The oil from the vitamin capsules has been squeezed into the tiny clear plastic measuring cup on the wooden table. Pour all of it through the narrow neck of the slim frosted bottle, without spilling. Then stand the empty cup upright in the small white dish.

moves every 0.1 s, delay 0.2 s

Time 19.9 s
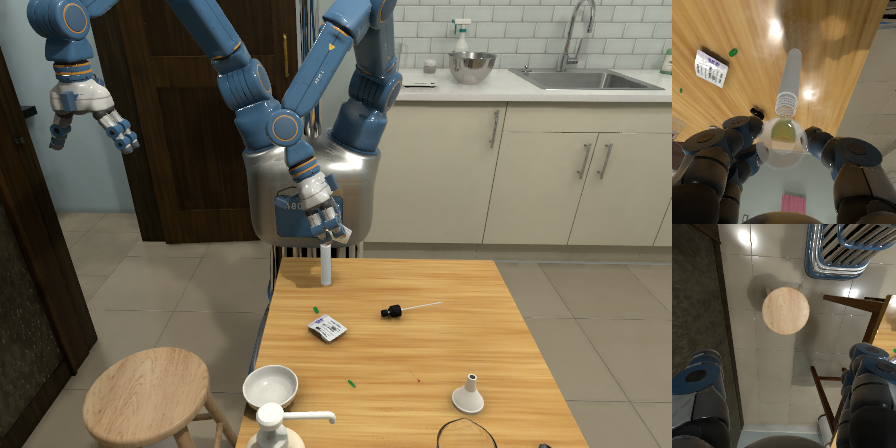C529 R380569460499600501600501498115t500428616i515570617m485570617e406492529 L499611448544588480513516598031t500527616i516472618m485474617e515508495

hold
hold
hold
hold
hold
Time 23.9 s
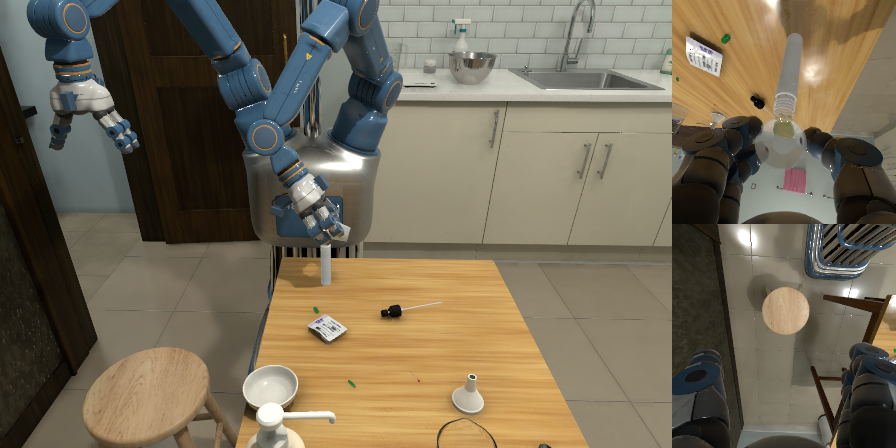C529 R380569460499600501600501498115t500428616i515570617m485570617e406492529 L498611448559577477516517597031t500527615i515472618m485473618e505512494

L500499501499500498500
L500499501499500498500
L499500500499500498500m500504498
L499500500500500498500
L500499501500500498500
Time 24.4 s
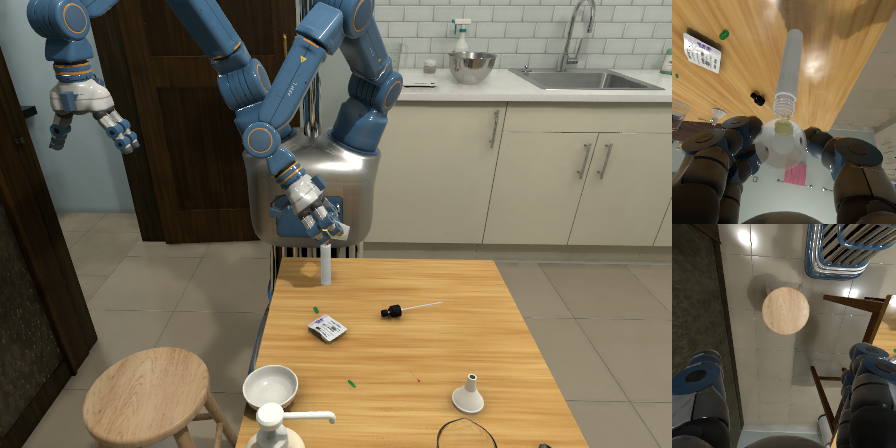C529 R380569460499600501600501498115t500428616i515570617m485570617e406492529 L498611448563574476517517597031t500527615i515472618m485473618e503513494

L500499501499500498500
L500499500499500497500
L499499500t500498500m500503499
L499499500500500498500m500502499
L499500500500500498500
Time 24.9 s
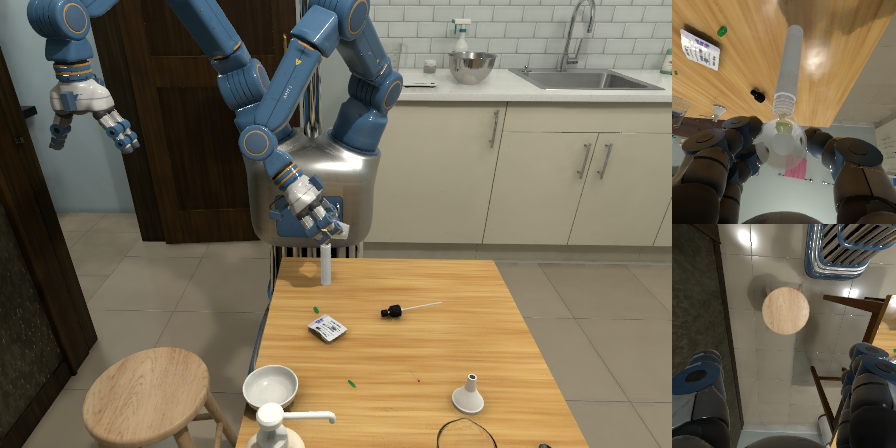C529 R380569460499600501600501498115t500428616i515570617m485570617e406492529 L498611448566571476518517597031t500527615i515472618m485474617e500514494

L500500501499500498500i499503499
L500500501499500497500
hold
L500499500500500498500
L500499500499500498500
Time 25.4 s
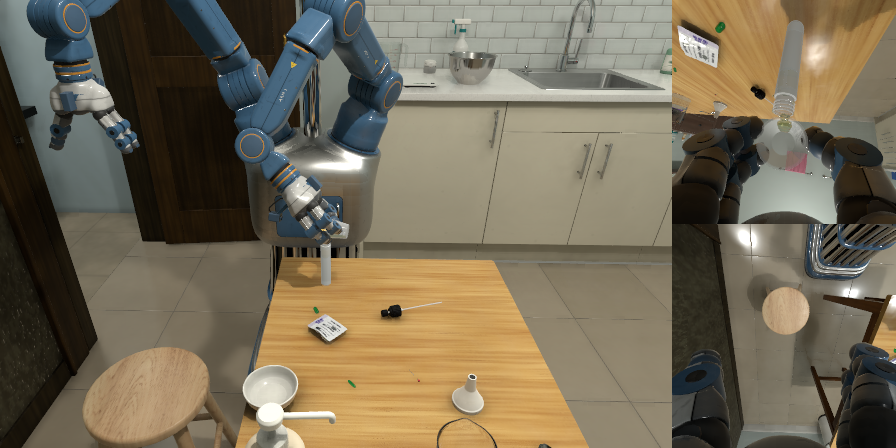C529 R380569460499600501600501498115t500428616i515570617m485570617e406492529 L497611448569568475518517597032t500528616i515472617m484474617e498515494

L499500501499500498500
L499500501500500497500
L499500500500500497500
L499499500499500498500
L500499500499500498500
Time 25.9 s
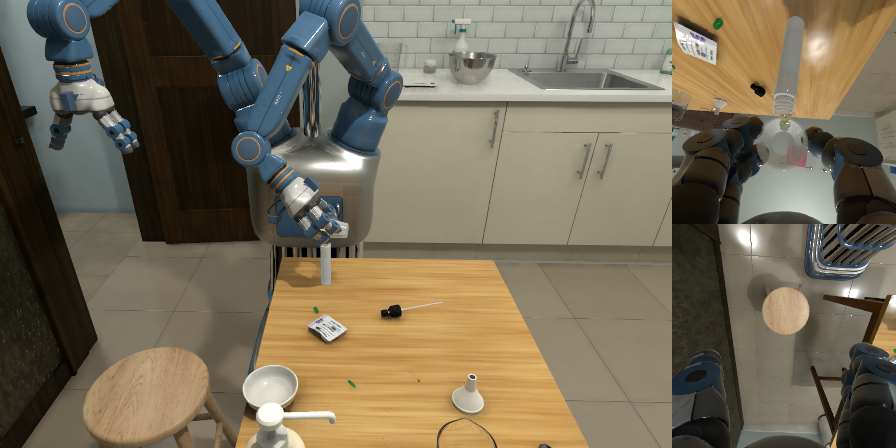C529 R380569460499600501600501498115t500428616i515570617m485570617e406492529 L497611449572565475519516597032t500528616i515473617m484474617e496516494

L500499501500500498500
L500499501500500498500
L500500500499500498500
L500500500
L500499500500500499500
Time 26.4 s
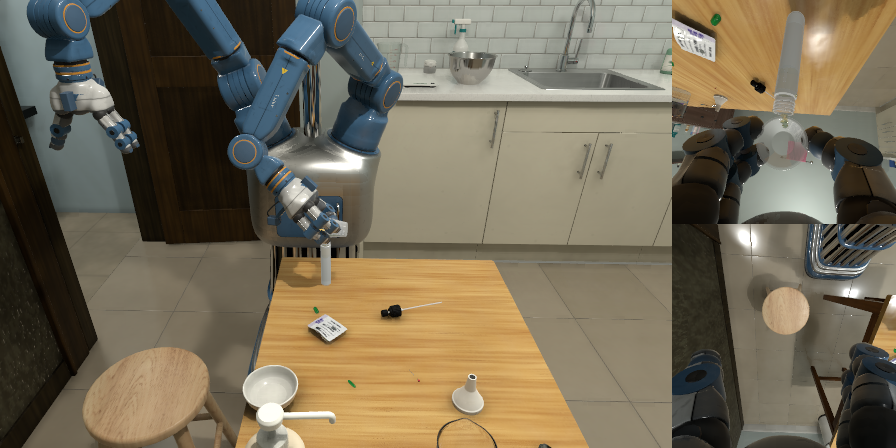C529 R380569460499600501600501498115t500428616i515570617m485570617e406492529 L497610449574562474520516597032t500528616i515473617m484474617e494518494

hold
hold
Lm501501500
hold
hold
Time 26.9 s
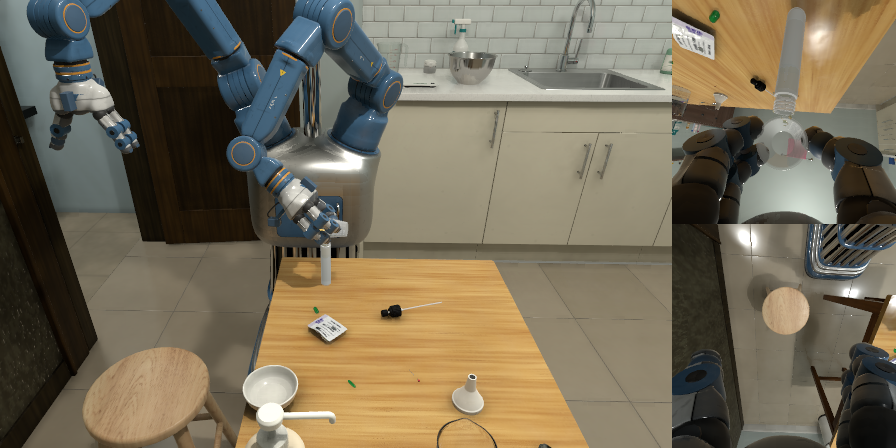C529 R380569460499600501600501498115t500428616i515570617m485570617e406492529 L497610448575561474520516597032t500528616i515473617m484474617e493518494

L500500501
hold
hold
hold
hold
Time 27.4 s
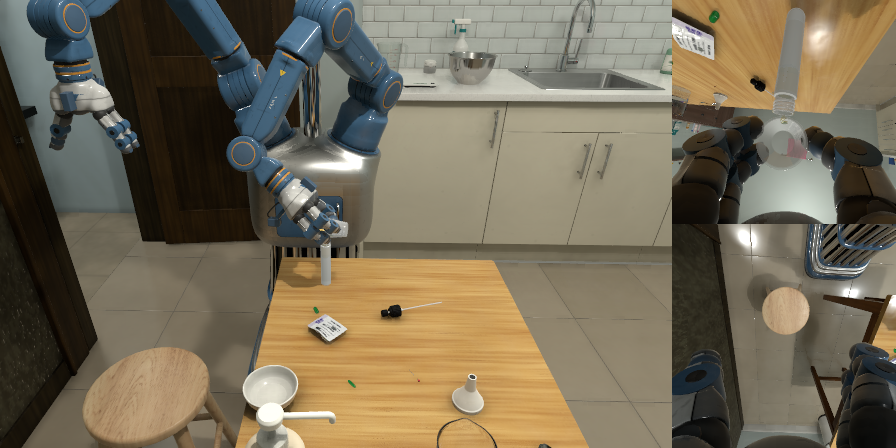C529 R380569460499600501600501498115t500428616i515570617m485570617e406492529 L497610448575561474520517597032t500528616i515472617m485474617e493518494

hold
Lt500496499m501502500
Lm501502499
hold
hold
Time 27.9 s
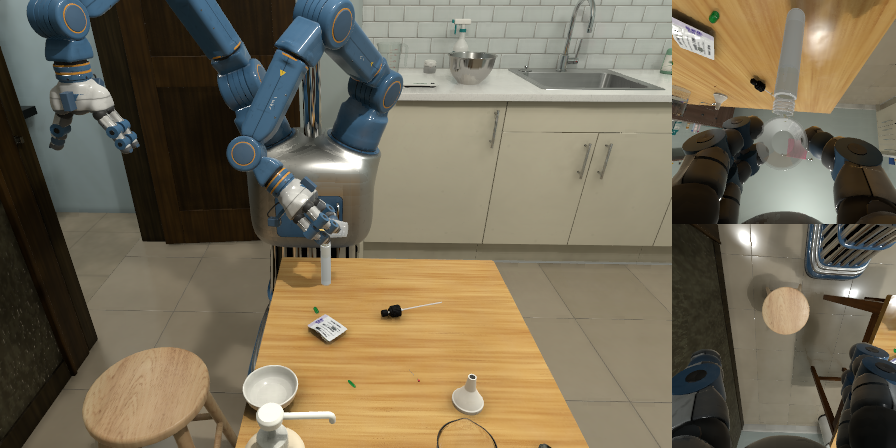C529 R380569460499600501600501498115t500428616i515570617m485570617e406492529 L497610449575561474520517597032t500528616i515472617m485474617e493518494

hold
hold
hold
hold
Lt500496498i500503499
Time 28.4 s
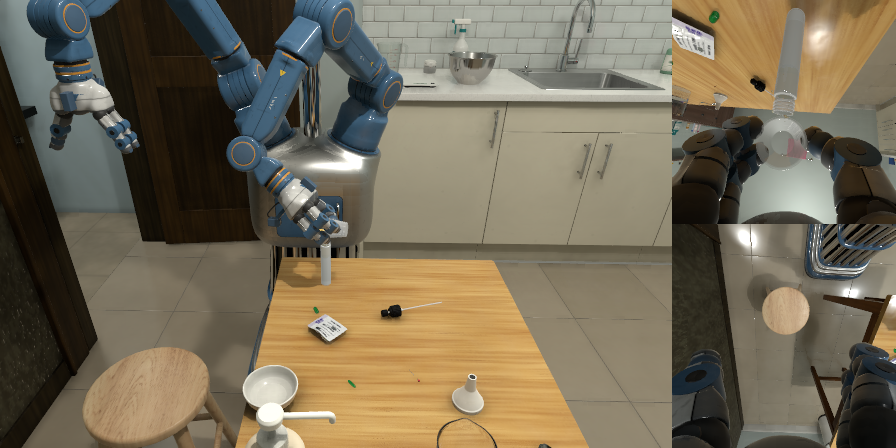C529 R380569460499600501600501498115t500428616i515570617m485570617e406492529 L497610449575561474520517597031t500527616i515472618m485474617e493518494

hold
hold
hold
hold
hold
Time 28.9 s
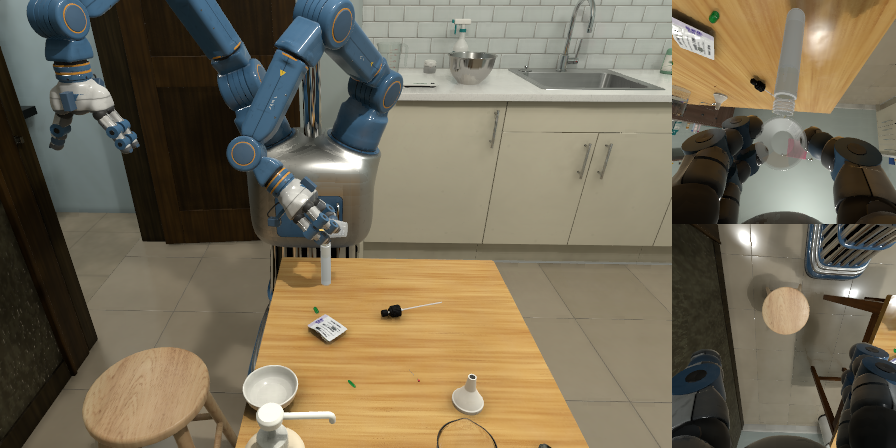C529 R380569460499600501600501498115t500428616i515570617m485570617e406492529 L497610449575561474520517597031t500527616i516472618m485473617e493518494

hold
hold
hold
hold
hold
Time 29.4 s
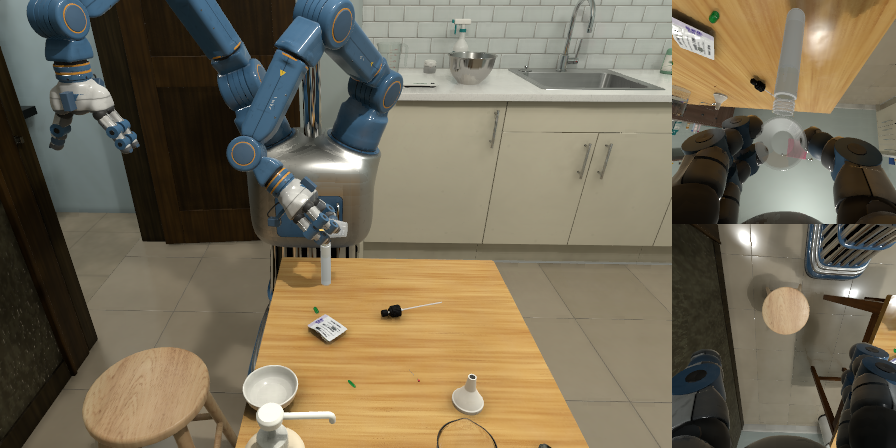C529 R380569460499600501600501498115t500428616i515570617m485570617e406492529 L497610449575561474520517597031t500527616i516472618m485473617e493518494

hold
hold
hold
hold
hold
